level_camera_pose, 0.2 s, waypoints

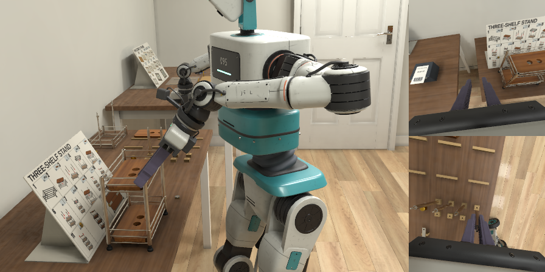R -99 591 1944, 0 100 0, 99 0 -10, 11. L -166 426 1008, -64 77 6, 10 0 100, 32. Base. Camera 729, -1 31 95, 100 4 0
R475648736500600500599500490011 L459607502436577506510500600032 B500500500

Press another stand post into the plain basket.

R473639730500600500600500495000 L459606502436577506510500600032
